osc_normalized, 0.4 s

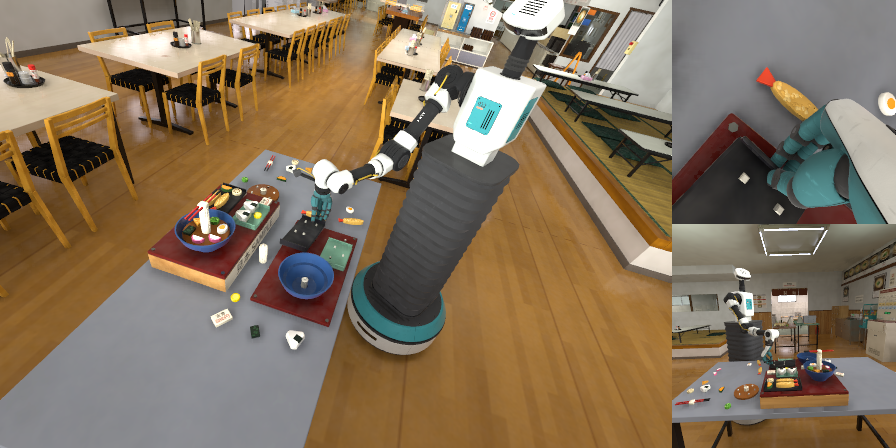R 517 -297 822, 36 25 -90, -73 -52 -44, 0, tips 16 40 125, 20 56 126, 4 54 125, -12 49 121, -28 52 109. Base. Camera 1221 339 1602, -62 -46 -64, -70 70 17

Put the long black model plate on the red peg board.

[-0.002, 0.003, -0.006, 0.000, 0.000, 0.000, 1.00, 0.000, 0.000, 0.000, 0.000, 0.000, 0.000, 0.000, 0.000, 0.000, 0.000, 0.000, 0.000, 0.000, 0.000, 0.000, 0.000, 0.000, 0.000]
